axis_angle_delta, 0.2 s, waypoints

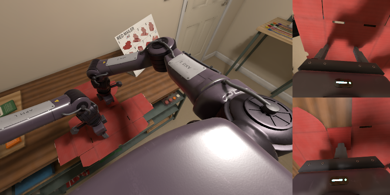R 572 -63 889, 12 4 -99, -99 -1 -12, 0. L 430 38 876, -2 -1 -100, 100 2 -2, 82. Base. Head -34 56. Camera 116 -40 1518, 46 -31 -83, -56 -83 0

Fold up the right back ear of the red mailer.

right position: -1.9 -0.3 2.3; rotation: 0.96 -0.26 0.10 0.7
left position: 0.5 0.1 1.1; rotation: 0.15 0.98 -0.11 0.5; gripper: 8.2
base: 0.0 -0.1 0.0
